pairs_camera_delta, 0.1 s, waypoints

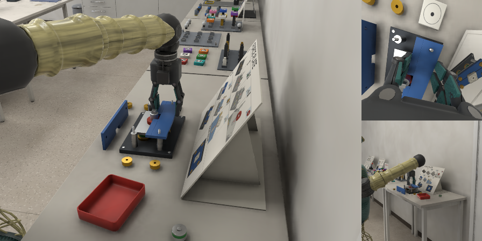R -41 -41 996, 0 87 50, 98 9 -16, 57. Base. Camera 1358, 1 -87 -50

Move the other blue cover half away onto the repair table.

position x=+0 y=-17 z=-10 rotation rx=+0.4 ry=-0.3 rz=-0.1 grip=-10 | base forward=+0 left=+0 turn_left=+0.1
